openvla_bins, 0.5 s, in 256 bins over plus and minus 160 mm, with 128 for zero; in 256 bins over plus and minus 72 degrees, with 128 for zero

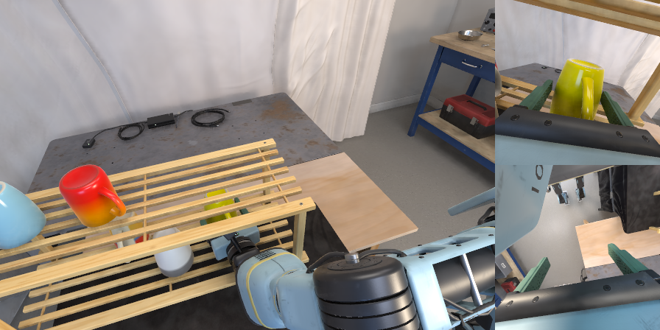R 569 -243 546, 7 76 64, -95 24 -18, 110. L -71 118 724, -42 -57 71, 90 -33 27, 90. Camera 702, -7 -76 -64

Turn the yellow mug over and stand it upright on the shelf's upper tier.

128 128 128 128 128 128 255 128 123 124 128 128 128 169
